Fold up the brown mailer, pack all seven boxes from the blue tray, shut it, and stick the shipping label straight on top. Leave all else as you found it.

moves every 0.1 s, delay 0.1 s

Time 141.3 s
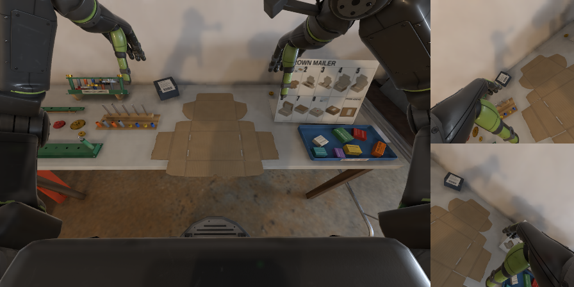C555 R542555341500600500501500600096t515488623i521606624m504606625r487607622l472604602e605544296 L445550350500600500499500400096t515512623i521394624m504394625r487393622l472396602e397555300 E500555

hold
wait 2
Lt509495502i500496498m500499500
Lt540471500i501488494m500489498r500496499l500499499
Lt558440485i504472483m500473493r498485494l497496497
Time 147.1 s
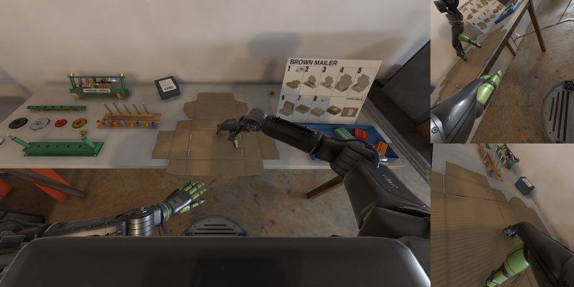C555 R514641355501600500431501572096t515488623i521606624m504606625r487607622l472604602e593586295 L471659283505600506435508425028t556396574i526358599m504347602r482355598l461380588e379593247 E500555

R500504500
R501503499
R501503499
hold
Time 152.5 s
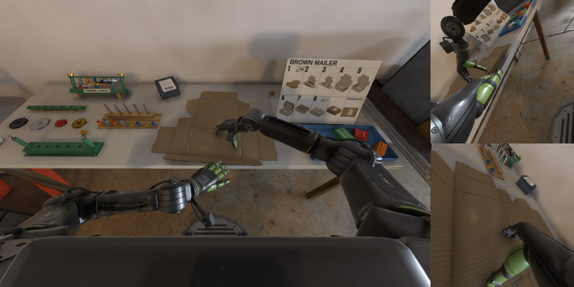C555 R513642356502600499431502572096t515488623i521606624m505602626r487607622l472604602e591586296 L497640295505600506435508424028t556396574i527357598m505349605r480352593l461379588e403608271 E500555

Rm500495502 Lm499496496r503503504
Rm499497502 Li500500499m499496495r504504505
Rm499499501 Li500501501m498496496r504505506
Rm499500501 Lr504506506
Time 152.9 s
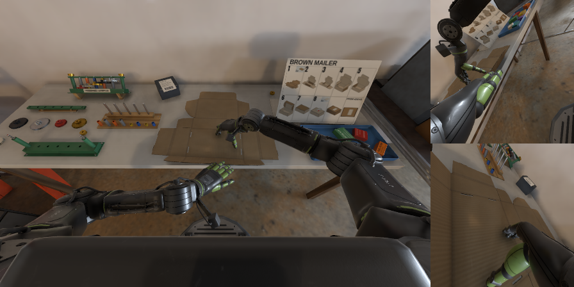C555 R513642356502600499430502572096t515488623i521606624m505600626r487607622l472604602e591586296 L498640295505600506435508424028t556396574i527356596m506350605r480353595l461379588e404608271 E500555

Rm499501501 Lm498495495r504505506
Rm499502501 Lm497495494r505505506
Rm499503500 Lm497494493r505505506
Rm499504500 Lm497494492r505506507
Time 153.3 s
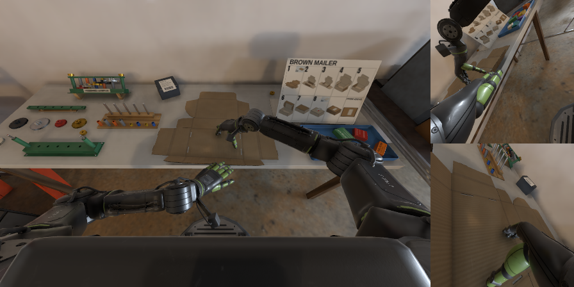C555 R513642356502600499430502572096t515488623i521606624m504601626r487607622l472604602e591586296 L498640295505600506435507424028t556396574i527357597m506350606r481354596l461379588e404608272 E500555

Rm499505500 Lm496493491
Rm499505500 Lm496493490
Rm499506500 Lm496492489r506507507
Rm499507500
L499499496m495492488
Rm499508500 L498499491m495491487
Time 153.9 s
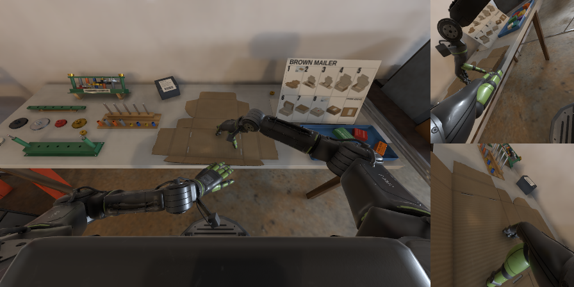C555 R513642356502600499430502572096t515488623i521606624m504603625r487607622l472604602e591586296 L498640295505600506435507424028t556396574i527357597m506350607r481354596l461379588e404608271 E500555

Rm498509500 L498499486m495491486r506507508
L497499484m496492487r504507507
R501501499m498508500 L498501484500498500500m502498497r498497497
R500493500497499498500m499506500 L500503487499496501500m503501501r496494494
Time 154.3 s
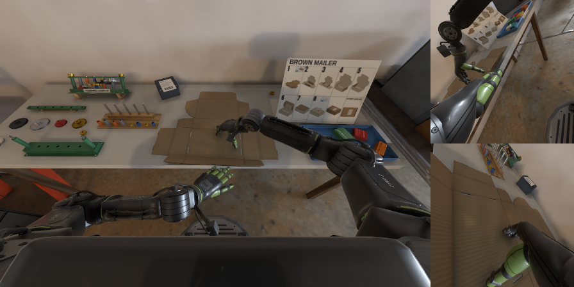C555 R513642356502600499430502572096t515488623i521606624m504607625r487607622l472604602e591586296 L497640289505600506435508424031t556396574i527357597m501343598r487362604l461379588e404610267 E500555

R497489501498494498500 L502504491499494501500m503501501r496495495
R494490502499490499500m501497500 L503505494499493500500
R493494501500488500500m501495500 L503505495500494500500m501499498r499499499
R492497501500487500500m501495500 L503505496500494501500m500499498
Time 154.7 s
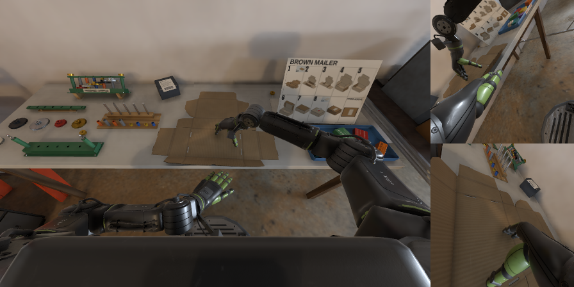C555 R512639356504600497423505564096t515488623i521606624m503610625r487607622l472604602e589584298 L498642285504600505442506419029t556396574i527357597m504348604r483356598l461379588e407614263 E500555

R492499501500487500500t501500500e492494507 L503505497499493501500m500498497e510506497
R493499502500487500500 L503505498499493501500
R493498502500487500500 L503505498500494501500m500497497
R493498501500487500500 L503505498500494500500
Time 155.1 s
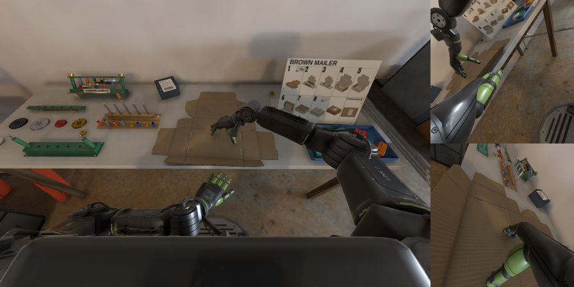C555 R509639357505600498412505547096t515488623i521606624m504607625r487607622l472604602e585582301 L499645284502600504451505413028t556396574i527357597m504349605r483355597l461379588e412617261 E500555

R492498501501487501500 L502504502499494500500m500497496
R493500501500487501500 L502502507499495500500m500498497
R493501501500487500500 L502500512500497500500m500500499
R494501501500489500500 L500498514m500501501
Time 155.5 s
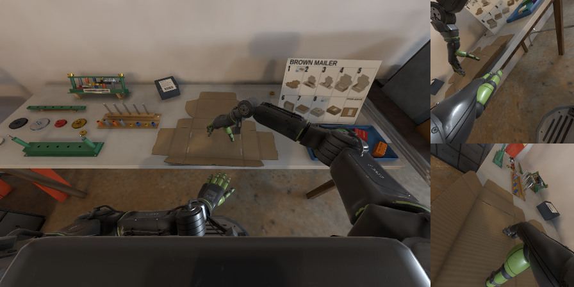C555 R506639358504600498405504531096t515488623i521606624m504607625r487607622l472604602e582582303 L500646285502600503457504410030t556396574i527357597m504346601r483355597l460379587e414619260 E500555

R495505500500492500500 L499497512
R498510500 L499497509l500500499
R499510499500499500500 L500498506
R500508499 Ll500500499
